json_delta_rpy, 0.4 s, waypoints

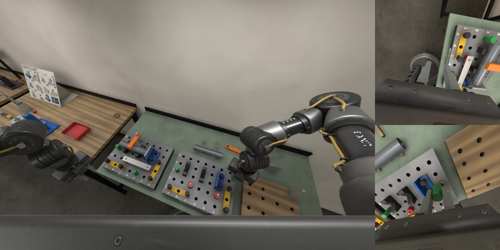R 311 -233 181, 0 0 -100, -58 -82 -1, 23. L 310 449 227, 0 0 -100, 91 -42 0, 32. Base. Head 0 51. Camera 128 0 810, 63 0 -78, 0 -100 0

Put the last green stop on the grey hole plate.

{"right": {"position": {"x": -80.7, "y": 130.0, "z": -20.0}, "rotation": {"roll": 0.2, "pitch": 0.1, "yaw": 0.0}, "grip": 0.09}, "left": {"position": {"x": -0.9, "y": 0.0, "z": 0.3}, "rotation": {"roll": -0.1, "pitch": 0.0, "yaw": 0.0}}, "base": {"forward": 0.2, "left": 0.0, "turn_left": 0.0}}
